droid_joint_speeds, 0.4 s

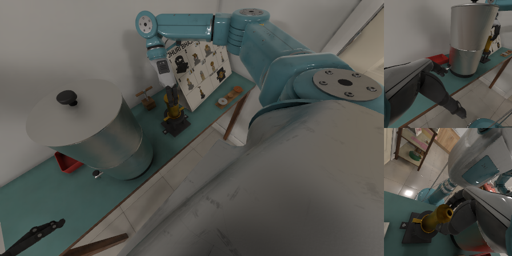R joints 91 51 -85 84 119 -103 -113, 438 -289 188, 0 0 -100, -86 52 0, 50, tips 15 14 124, 21 80 125, 3 79 125. L joints -25 57 15 137 86 -50 16, 313 205 152, -22 -63 -74, -94 33 0, 96, tips 15 12 123, 21 -106 124, 4 -106 125. Torso joints 268. Base. Camera 129 -52 568, 35 -40 -85, -76 -65 0

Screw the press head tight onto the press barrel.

[-0.08, 0.64, 0.02, 0.58, 0.07, 1.15, 1.49, 0.63, -0.002, -0.008, 0.005, 0.002, 0.005, 0.002, 0.000, 0.004, 0.002, 0.00, 0.00, 0.00, -0.01, 0.00, 0.00, 0.00, 0.00, 0.000, 0.000, 0.000, 0.000, 0.000, 0.000, 0.000, 0.000, 0.000, 0.001, 0.000, 0.000, 0.000]
